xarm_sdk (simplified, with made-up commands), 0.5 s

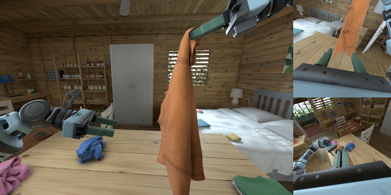R 547 -93 1444, 35 87 -35, 93 -37 0, 3. L 542 152 1168, 21 -94 -26, -98 -22 0, 60. Base. Head 5 12. Camera 215 8 1343, 97 9 -21, 9 -100 0
right.set_servo_cartesian([547.2, -92.6, 1444.1, 179.6, -69.8, 68.7])
right.set_gripper_position(20)
left.set_servo_cartesian([541.6, 152.5, 1168.1, -179.6, -74.8, -78.0])
left.set_gripper_position(465)
base.move(0.0, 0.0, 0.0)
head.move(5.0, 12.1)

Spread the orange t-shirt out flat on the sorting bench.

right.set_servo_cartesian([547.1, -92.4, 1444.8, 179.7, -69.8, 68.6])
right.set_gripper_position(4)
left.set_servo_cartesian([575.4, 105.6, 1087.0, -179.6, -72.6, -86.0])
base.move(0.1, 0.2, 0.0)
